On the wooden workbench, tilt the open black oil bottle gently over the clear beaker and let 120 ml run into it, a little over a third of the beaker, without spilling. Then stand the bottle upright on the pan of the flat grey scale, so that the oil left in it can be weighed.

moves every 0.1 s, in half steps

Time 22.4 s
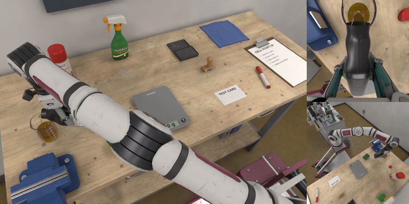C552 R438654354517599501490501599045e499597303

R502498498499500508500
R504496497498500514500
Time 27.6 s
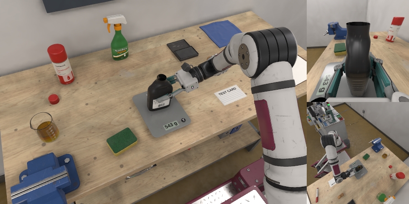C552 R512660386412533466464500593045e565575346

hold
hold
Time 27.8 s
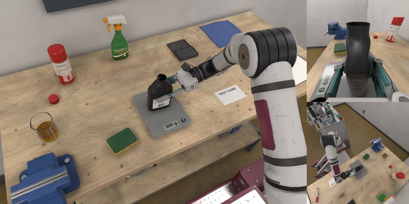C552 R512660386412533466464500593045e565575346

hold
hold
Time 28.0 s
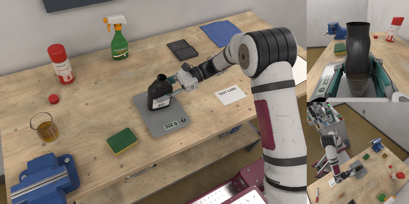C552 R512660386412533466464500593045e565575346

hold
hold
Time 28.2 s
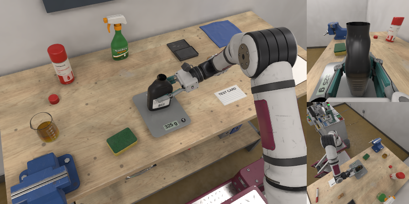C552 R512660386412533466464500593045e565575346

hold
R502496498500500500525
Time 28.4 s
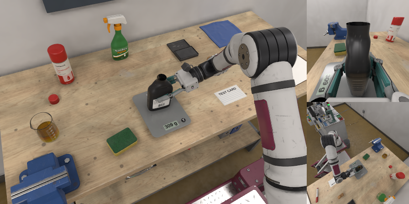C552 R512660386412533466464500593045e565575346

hold
hold
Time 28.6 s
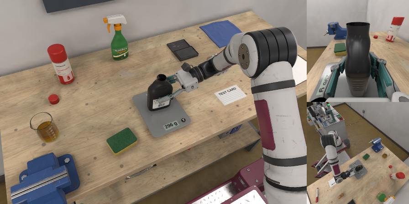C552 R512660386412533466464500593067e565575346

hold
R504496499500500500510
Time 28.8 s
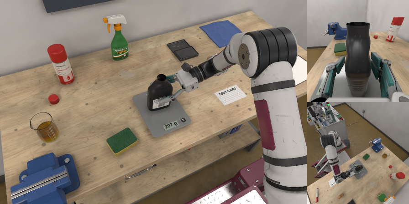C552 R512660386412533466464500593070e565575346

R510494502
R521490507500500502510
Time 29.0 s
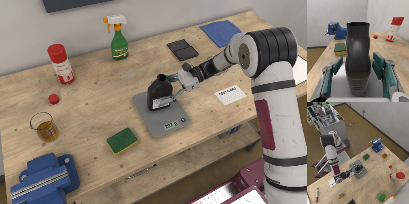C552 R513660386412533466464500593080e565575346

R538482512
R551474517500500500511
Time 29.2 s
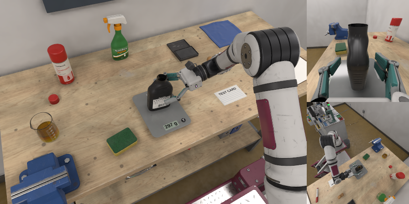C552 R517659387412533466464500593089e567575347

R564464521
R572458524500500500511
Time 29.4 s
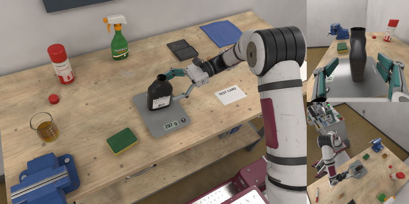C552 R522656389412533466464500593100e571574347

R571454526
R566452524500500500511
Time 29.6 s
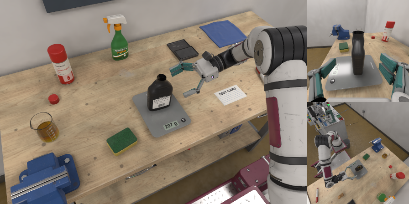C552 R532650392412533466464500593110e574573347

R558454522
R547458515
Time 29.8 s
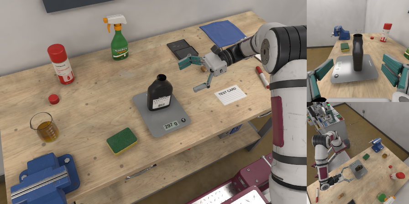C552 R538646395412533466464500593120e578573346

R530470510
R517480504
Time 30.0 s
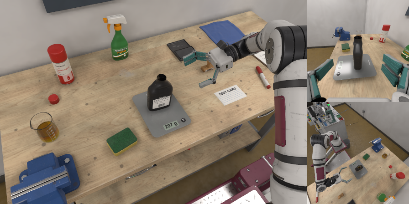C552 R542642396412533466464500593120e579572346

R508490501
hold
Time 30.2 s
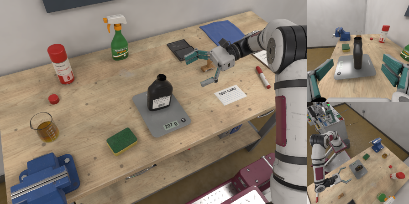C552 R543641397412533466464500593120e580572346

hold
hold
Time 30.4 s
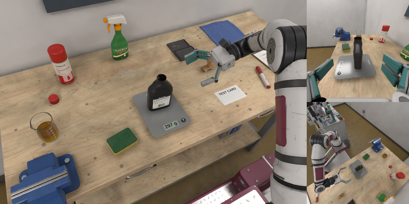C552 R543641397412533466464500593120e580572346

hold
hold
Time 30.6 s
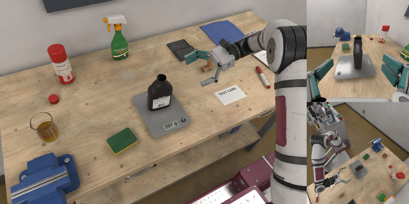C552 R543641397412533466464500593120e580572346

hold
hold
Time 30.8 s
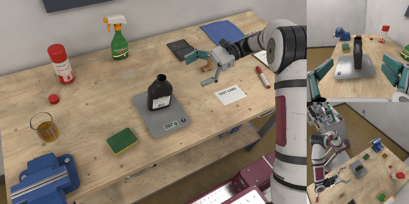C552 R543641397412533466464500593120e580572346

hold
hold
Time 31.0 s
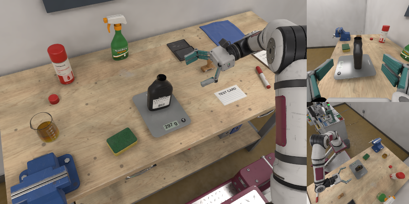C552 R543641397412533466464500593120e580572346

hold
hold
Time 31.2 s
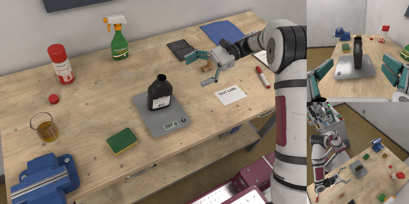C552 R543641397412533466464500593120e580572346

hold
hold
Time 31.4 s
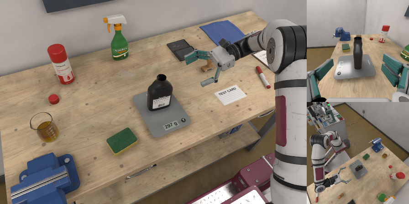C552 R543641397412533466464500593120e580572346

hold
hold
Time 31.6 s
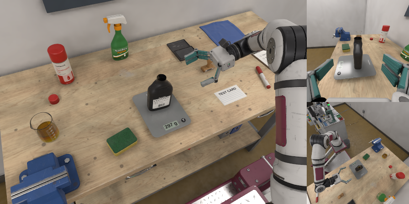C552 R543641397412533466464500593120e580572346

done
